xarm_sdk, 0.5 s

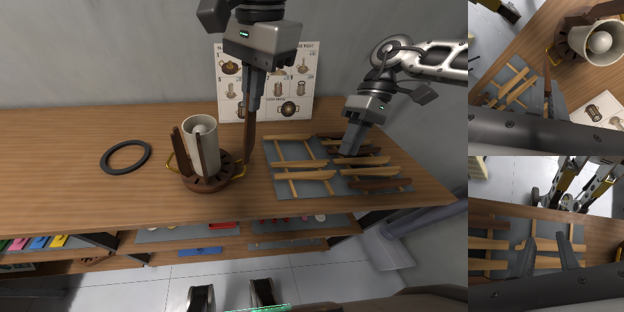R 369 -318 143, -46 24 -86, -25 89 39, 31. L 390 -64 273, 0 0 -100, 85 53 0, 7. Base. Head -5 48. Camera 119 -7 427, 67 -6 -74, -9 -100 0
right.set_servo_cartesian([369.3, -317.6, 143.2, 155.7, -20.1, -155.4])
right.set_gripper_position(238)
left.set_servo_cartesian([390.4, -63.8, 272.8, -180.0, -0.2, 121.9])
left.set_gripper_position(56)
base.move(0.0, 0.0, 0.0)
head.move(-5.1, 47.9)

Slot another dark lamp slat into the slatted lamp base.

right.set_servo_cartesian([359.6, -335.3, 133.0, 160.1, -11.5, -138.0])
left.set_servo_cartesian([384.3, -61.2, 267.2, -180.0, -0.1, 101.1])
left.set_gripper_position(2)
base.move(0.1, 0.0, 0.0)
